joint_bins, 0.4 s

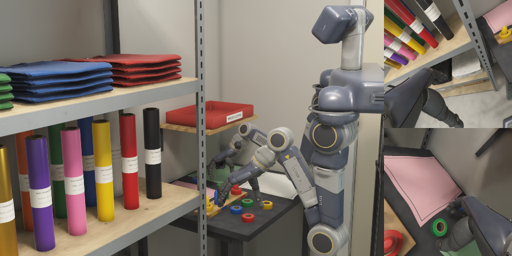R joints 42 30 -4 75 25 -76 -38, 518 -461 816, 0 0 -100, 100 0 0, 72, tips 15 4 124, 24 90 126, 6 90 125, -10 40 66, -22 39 60. L joints -23 4 1 143 -14 -111 12, 334 140 946, 0 0 -100, -100 0 0, 96, tips 15 12 123, 21 -106 124, 4 -106 125, -13 -107 122, -28 -104 102. Torso joints 573. Base. Camera 116 1487 1490, 26 -94 -22, -97 -26 -2

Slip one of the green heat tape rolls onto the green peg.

129 126 129 123 129 134 124 191 128 128 128 128 128 128 128 128 128 128 128 128 128 128 128 128 128 128 128 128 128 128 255 128 128 128 128 128 128 128 128 128 128 128 128 128 128 128 128 128 128 128
